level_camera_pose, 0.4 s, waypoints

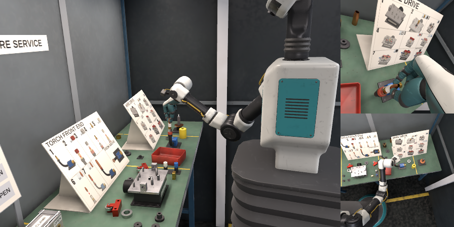R -21 416 1357, -1 100 -1, -56 0 83, 0, tips 15 36 123, 16 58 125, 7 44 66, -10 40 58, -21 40 53. Base. Camera 600, -1 27 96, 100 4 0
R495604589499600499444500583000t500500500i500500500m500500500r500500500l500500500 B500500500

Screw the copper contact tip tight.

R495604589500600499530501595000t502511497i502487495m500501496r499502498l500502498
